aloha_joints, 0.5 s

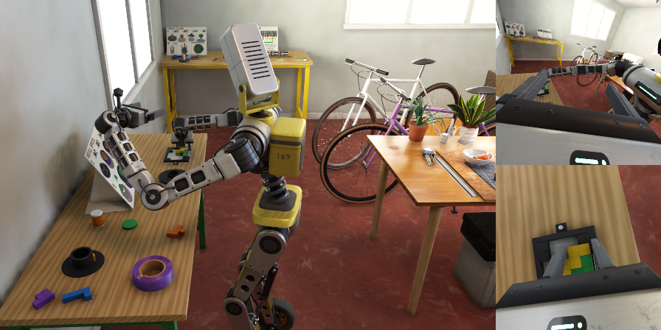R joints 53 44 -55 57 -149 77 86, 552 -516 30, 16 -53 -83, -96 -28 0, 47. L joints 61 24 -21 89 -55 85 -43, 432 56 452, -26 -96 -7, -96 27 -2, 110. Torso joints 448. Base. Camera -242 1371 951, 20 -87 -45, -97 -23 0
[1.061, 0.424, -0.361, 1.551, -0.953, 1.478, -0.743, 1.00, 0.922, 0.772, -0.966, 0.989, -2.605, 1.349, 1.507, 0.43, 0.448, 0.000, 0.000, 0.000]

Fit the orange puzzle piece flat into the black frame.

[1.055, 0.445, -0.352, 1.495, -0.949, 1.518, -0.789, 0.57, 0.921, 0.816, -0.955, 1.114, -2.592, 1.423, 1.532, 0.43, 0.448, 0.000, 0.000, 0.000]
